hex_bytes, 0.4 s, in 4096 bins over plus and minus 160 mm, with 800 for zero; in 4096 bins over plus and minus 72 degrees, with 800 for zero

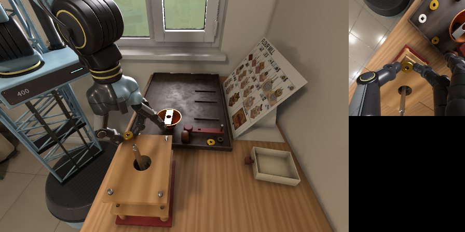R -143 342 320, 0 100 1, 84 -1 54, 24, tips 0 -25 175, 30 94 176, 0 23 178, -30 99 175. Camera 1364, -2 66 75, 100 3 0

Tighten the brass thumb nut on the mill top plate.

8008037F8800800800CBA8007818218008197F48008CE8358008157F2
